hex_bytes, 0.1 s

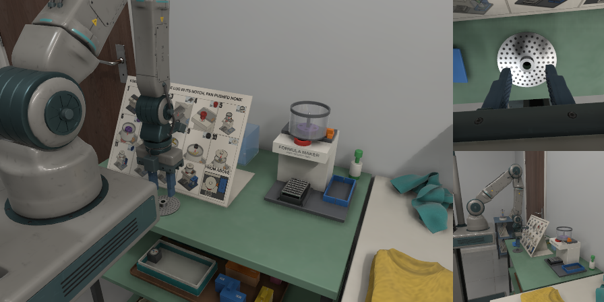R -167 529 777, 0 100 0, 89 0 -45, 42. Base. Camera 582, 0 47 88, 100 0 0

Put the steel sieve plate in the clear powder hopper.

7FB7FB8088008008009F2800800800
